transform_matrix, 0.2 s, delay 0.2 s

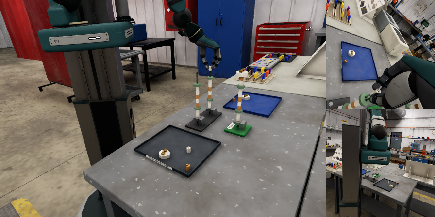R -15 531 246, 1 3 -100, -12 99 3, 6, tips 15 35 125, 22 56 125, 4 55 126. Base. Camera 899 351 473, -91 -4 -42, -1 100 -8
matrix: -0.992 -0.124 0.006 -0.015 -0.124 0.992 0.028 0.531 -0.009 0.027 -1.000 0.246; gripper: 0.006; thumb: 0.015 0.035 0.125; index: 0.022 0.056 0.125; middle: 0.004 0.055 0.126
base: 0.000 0.000 0.000

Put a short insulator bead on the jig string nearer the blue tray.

matrix: -0.992 -0.124 0.006 -0.015 -0.123 0.992 0.029 0.531 -0.009 0.028 -1.000 0.243; gripper: 0.000; thumb: 0.015 0.040 0.123; index: 0.021 0.053 0.124; middle: 0.004 0.053 0.124
